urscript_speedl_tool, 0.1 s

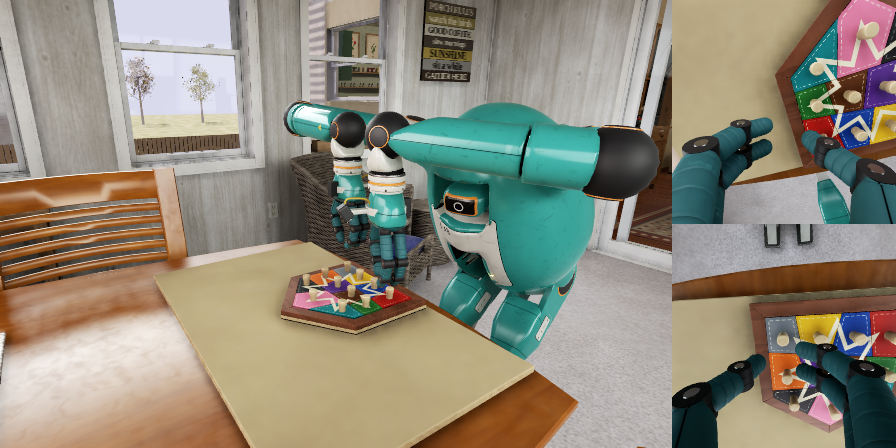R 25 296 849, 0 100 0, 55 0 -84, 27, tips 0 -26 145, 12 19 146, -12 19 146. L 83 290 650, 1 100 0, -24 0 97, 27, tips 0 25 145, 12 -19 146, -12 -19 146. Base. Camera 403, 0 29 96, 100 0 0

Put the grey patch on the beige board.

speedl(in_tool([0.009, -0.014, 0.152, 0.00, 0.08, 0.08]), a=5) # right
rq_move(229) # right
set_thumb([0.000, 0.123, -0.041]) # right
set_index([0.000, -0.094, -0.029]) # right
set_middle([0.000, -0.094, -0.029]) # right
speedl(in_tool([0.000, 0.000, 0.000, 0.00, 0.00, 0.00]), a=5) # left
rq_move(229) # left
set_thumb([0.000, -0.121, -0.041]) # left
set_index([0.000, 0.085, -0.029]) # left
set_middle([0.000, 0.085, -0.029]) # left
set_base([0.000, 0.000, 0.00])
